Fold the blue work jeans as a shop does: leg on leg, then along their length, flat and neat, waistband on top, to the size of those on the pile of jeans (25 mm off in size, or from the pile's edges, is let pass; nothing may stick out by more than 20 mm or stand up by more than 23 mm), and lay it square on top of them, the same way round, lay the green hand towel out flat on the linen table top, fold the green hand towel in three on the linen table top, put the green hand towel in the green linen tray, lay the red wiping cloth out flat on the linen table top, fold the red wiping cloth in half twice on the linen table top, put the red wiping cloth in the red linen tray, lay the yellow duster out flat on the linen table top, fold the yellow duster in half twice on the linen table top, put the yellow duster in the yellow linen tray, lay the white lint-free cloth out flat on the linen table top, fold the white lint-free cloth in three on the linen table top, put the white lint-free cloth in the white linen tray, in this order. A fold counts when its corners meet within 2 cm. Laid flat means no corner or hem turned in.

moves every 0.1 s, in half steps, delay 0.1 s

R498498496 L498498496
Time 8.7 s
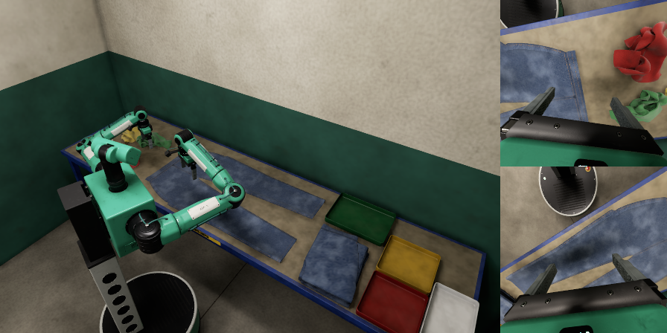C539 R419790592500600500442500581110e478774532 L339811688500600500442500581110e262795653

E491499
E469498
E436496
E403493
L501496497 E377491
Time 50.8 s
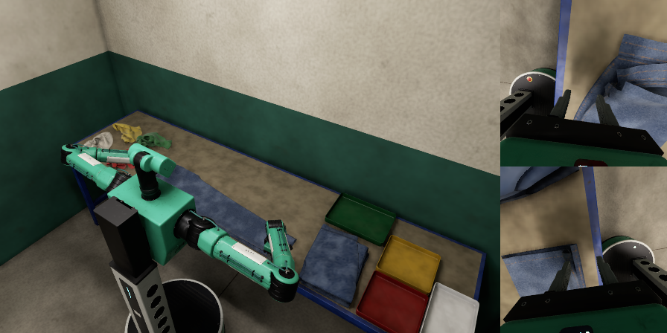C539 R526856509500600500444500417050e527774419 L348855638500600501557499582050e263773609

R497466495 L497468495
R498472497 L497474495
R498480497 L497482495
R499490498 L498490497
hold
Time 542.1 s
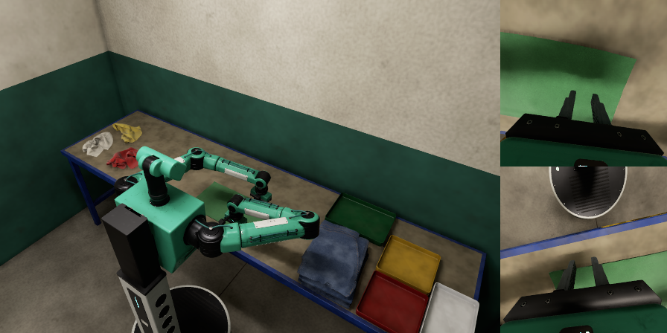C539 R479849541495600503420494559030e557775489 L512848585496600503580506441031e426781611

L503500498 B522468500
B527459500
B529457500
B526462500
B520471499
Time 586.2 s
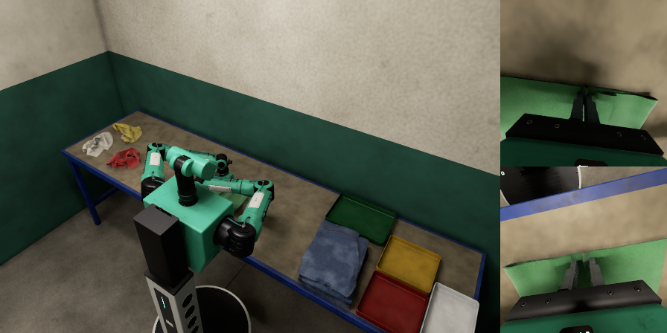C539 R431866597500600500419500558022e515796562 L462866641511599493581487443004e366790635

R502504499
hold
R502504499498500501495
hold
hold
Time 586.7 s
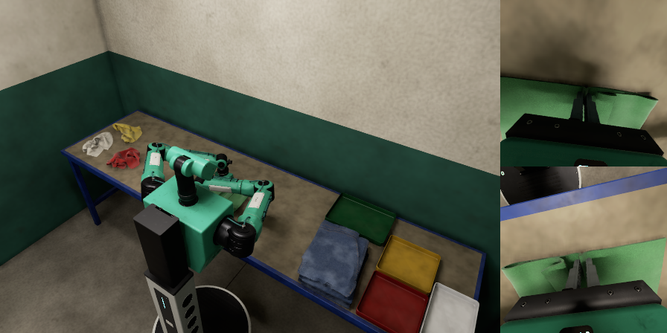C539 R431866597500600500419500558011e516796562 L462866641511599493581487443004e366790635

hold
R501502497502500499497
R501504497502500499497
hold
hold
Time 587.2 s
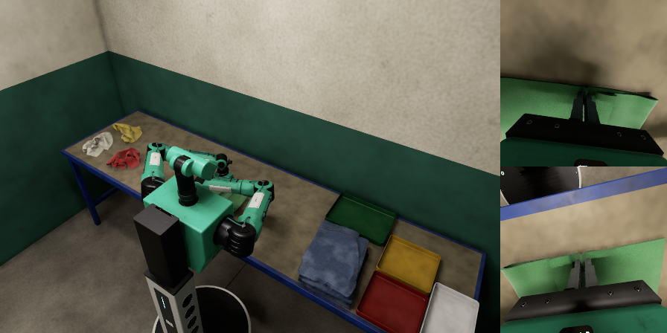C539 R431867597500600500419500558007e515796562 L462866641511599493581487443004e366790635

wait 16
R501504497
hold
hold
hold
hold
hold
R501502497
hold
R501504497
hold
hold
hold
hold
hold
hold
hold
R501502497
hold
R501504497
hold
hold
hold
hold
hold
hold
hold
R501502497
hold
R501504497
hold
hold
hold
hold
hold
hold
hold
R501502497
hold
hold
hold
R503486498 L502486496502500503500
R505468497 L502468496506500508500
R507450493 L504448495509500513500
R511438488499498503500 L506436491511502516500
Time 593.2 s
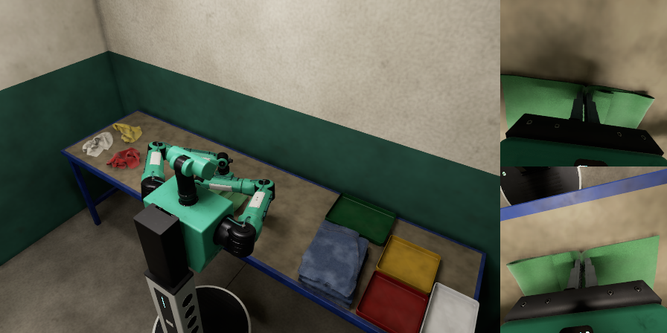C539 R432862597500600500419500558006e516795562 L462862641507600495582491443004e367788636

R514434485 L513432487508502512500
R522438482500500500500 L520436484
R524442481e528464495 L524440481
R525442480 L527440479501500502500
R529442478 L529440478
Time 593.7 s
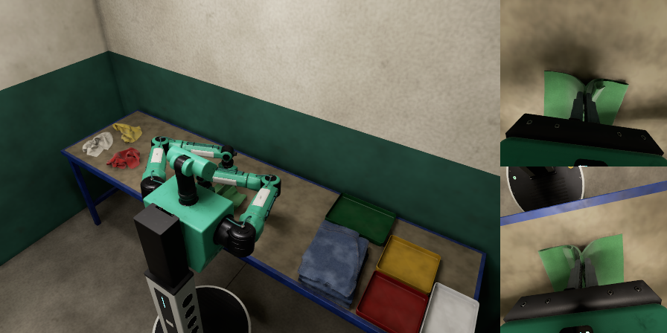C539 R437846593499600500418499558006e523787561 L467846637501600499582499442004e373781638

R532442476 L530442477
R532444476 L532444476e537474504
R531448474 L533446475e537472504
R533448475 L535448473
R537448472 L535448473
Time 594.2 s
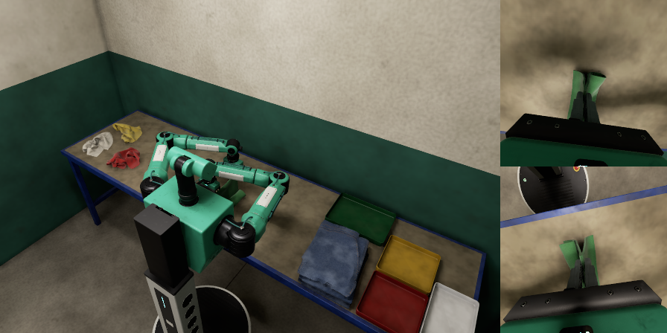C539 R445831588499600500418499558006e532779558 L475831632501600500582499442004e382774639

R536450471 L537448472
R536450471e537470479 L537448472e527490501
R538450471 L535450473e544476497
R537450472 L537452472e545468495
R538452471 L538450471
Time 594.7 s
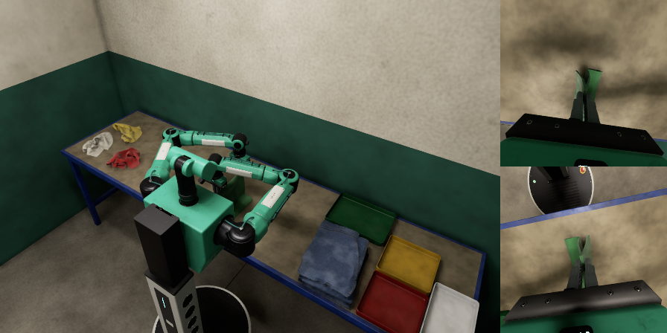C539 R455818581499600500418499558006e542771553 L485817625501600500582499442004e392768638

R538450471 L537448470
R538452471 L537450470
R538450471 L537452469
R539452468 L538454471
R539454468e537460462 L540452470
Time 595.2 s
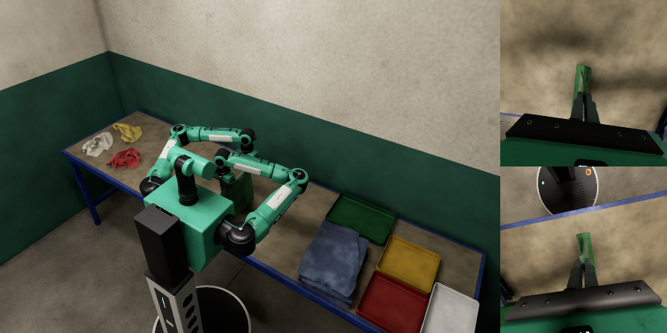C539 R466805574499600500418499558006e552765546 L495804618501600500582499442004e404761636

R540454470e539442454 L539452468
R540454470e536454453 L539452468e548470482
R539454468 L539454468e547470480
R540454470 L540452470e549472479
R540454470e532474454 L540452470e547474477
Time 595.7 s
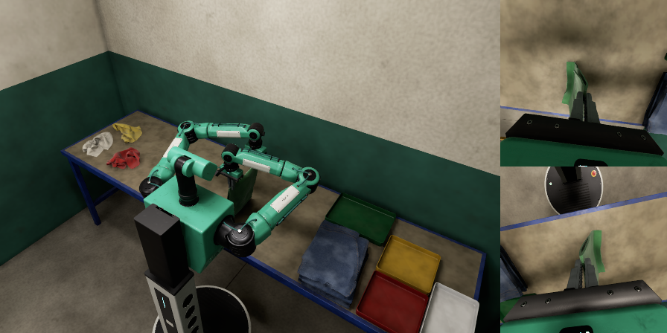C539 R476792566499600500418499558006e561753535 L506792610500600500582500442004e416753632

R540454470e529454444 L540450470
R537452469e529458444 L537452469
R536454471e526476453 L534454469
R529464475 L527464476
R520474484 L520474484
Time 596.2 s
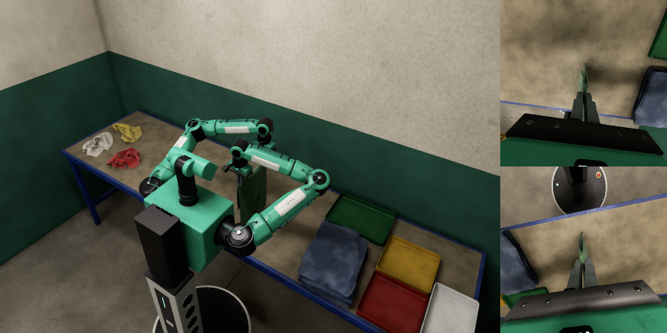C539 R487781558499600500418499558006e569744521 L517780602500600500582500442004e428746625

R510486493 L509486492
L501494497
hold
hold
hold
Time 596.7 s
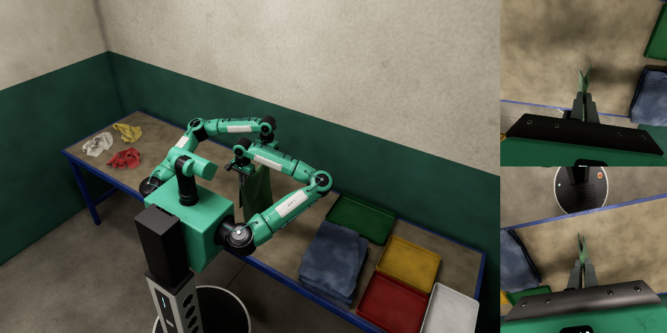C539 R489778557499600500418499558006e571743518 L519777601501600500582499442004e431744623

R498498497
L496498498
R496498498
hold
hold
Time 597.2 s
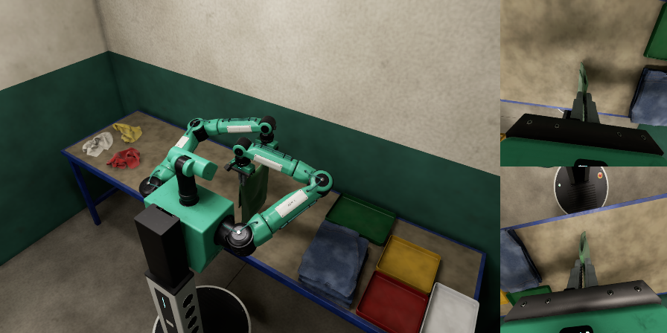C539 R489778557499600500418499558006e571743518 L519777601501600500582499442004e431744623

hold
hold
hold
hold
hold
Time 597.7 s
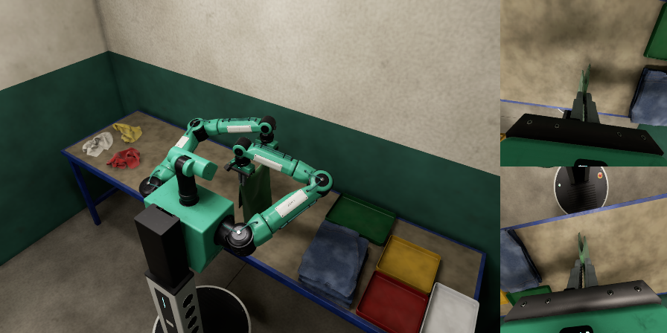C539 R489778557499600500418499558006e571743518 L519777601501600500582499442004e431744623

hold
hold
hold
hold
hold
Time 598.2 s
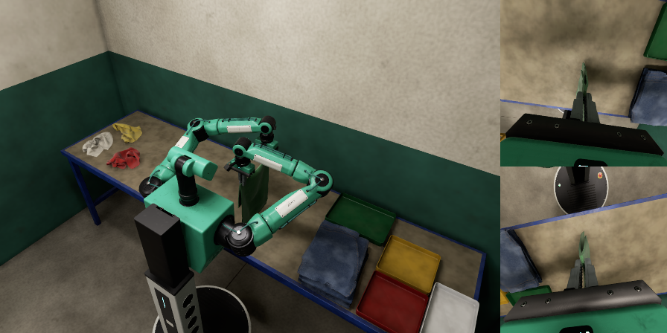C539 R489778557499600500418499558006e571743518 L519777601501600500582499442004e431744623

hold
hold
hold
hold
hold
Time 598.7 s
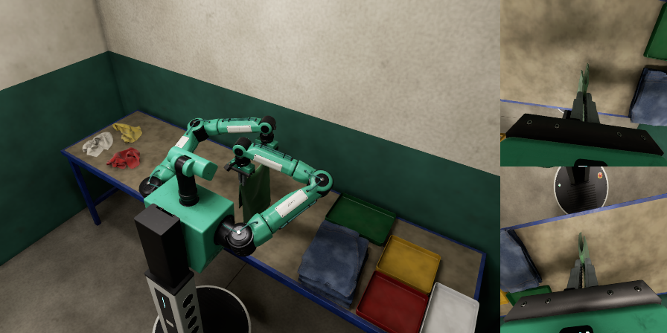C539 R489778557499600500418499558006e571743518 L519777601501600500582499442004e431744623

hold
hold
hold
hold
hold
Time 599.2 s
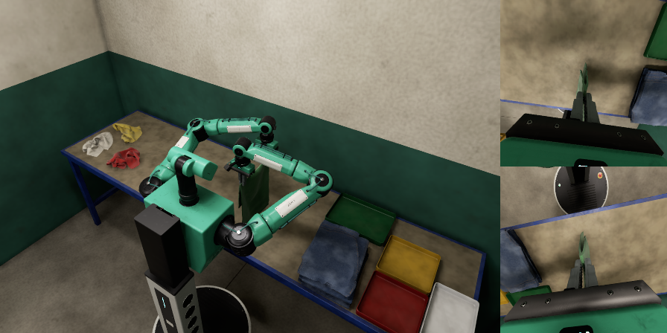C539 R489778557499600500418499558006e571743518 L519777601501600500582499442004e431744623

hold
hold
hold
hold
hold
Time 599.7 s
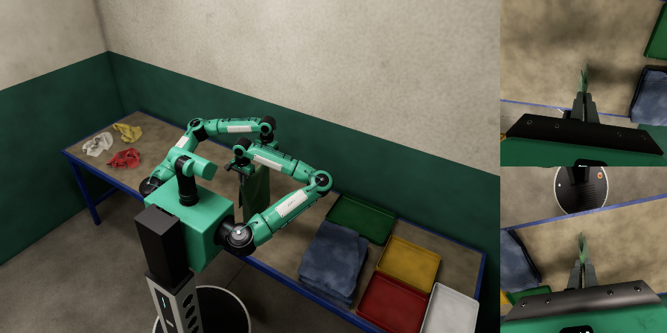C539 R489778557499600500418499558006e571743518 L519777601501600500582499442004e431744623

hold
hold
hold
hold
hold
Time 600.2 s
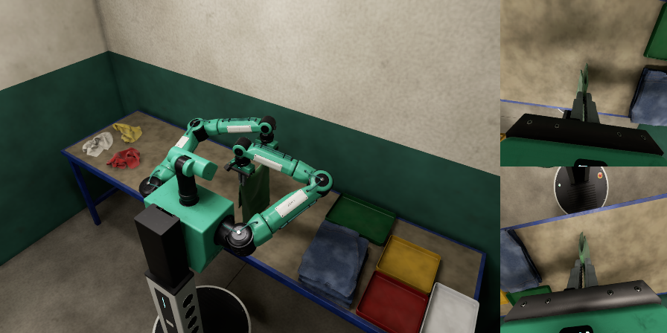C539 R489778557499600500418499558006e571743518 L519777601501600500582499442004e431744623

hold
hold
hold
hold
hold
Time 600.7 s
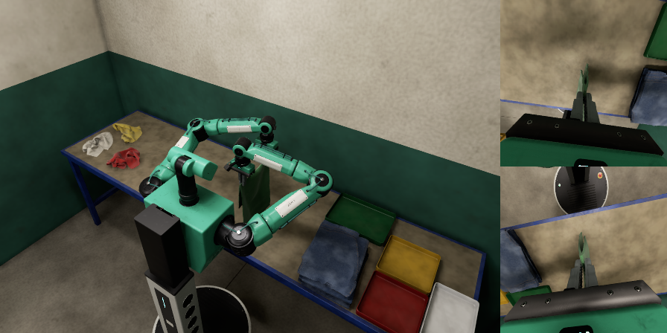C539 R489778557499600500418499558006e571743518 L519777601501600500582499442004e431744623

hold
hold
hold
hold
hold
hold
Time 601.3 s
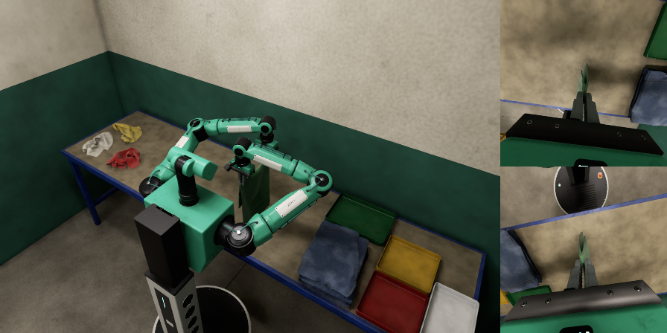C539 R489778557499600500418499558006e571743518 L519777601501600500582499442004e431744623

hold
R501506494 L504508495
R503516491 L509518492
R500524493 L505528494
R494528499 L496532501
R480528509499500498500 L481530511
R469526519 L469526519
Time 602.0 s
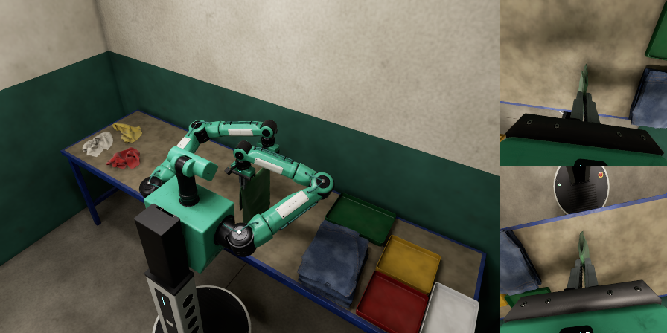C539 R490782556499600500418499558006e572746518 L521782600500600500582500442004e432747624

R464522522 L463522521
R465522519 L463522521e468512517
R466522518 L468524520e468512517
R468524520 L469524519e470516516
R468526520 L469526519
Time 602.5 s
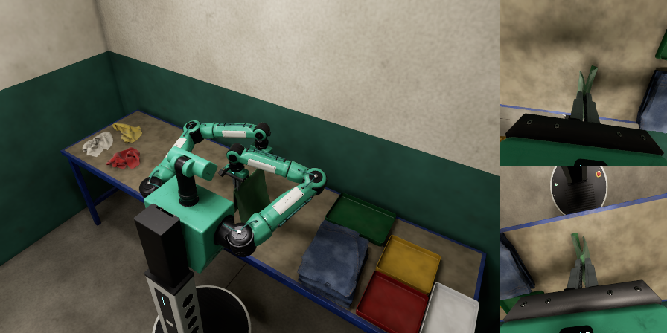C539 R481790561500600499418500558006e566748527 L512790605501600500582499442004e423751629

R469528519 L470526520
R471526518 L472528519
R473530516 L473530516
R474532515 L473530516
R476532514 L474530515
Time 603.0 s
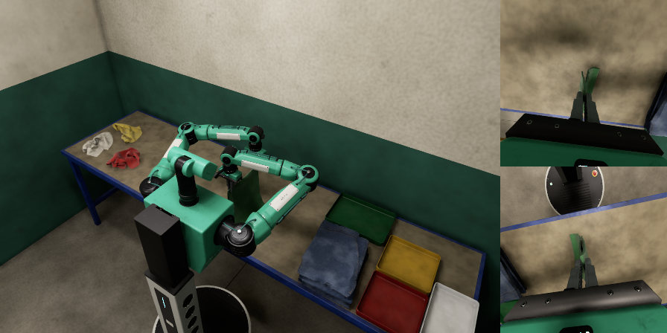C539 R474798567500600499418500558006e560751535 L505798611501600500582499442004e415756633

R476532514 L474532515
R474532515 L474532515
R474532515 L473532516e472514509
R473532516 L474532515
R474532515 L474532515
